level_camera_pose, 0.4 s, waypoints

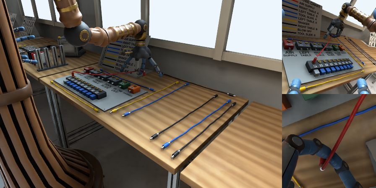R -4 438 1183, 0 100 0, 35 0 94, 0, tips 0 -7 163, 131 0 169, 1 7 163, -132 0 168. L -664 261 1173, 98 -1 19, 5 -95 -32, 195, tips 0 110 179, 110 0 179, 0 -109 179, -109 0 179. Camera 505, 0 44 90, 100 0 0
R499609546500600500535500594000t500500500i500500500m500500500r500500500 L334565543598499519505405468195t500500500i500500500m500500500r500500500

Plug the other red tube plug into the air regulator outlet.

R501616546500600500535500594000t500502498m500497498 Lt500501500r499500500
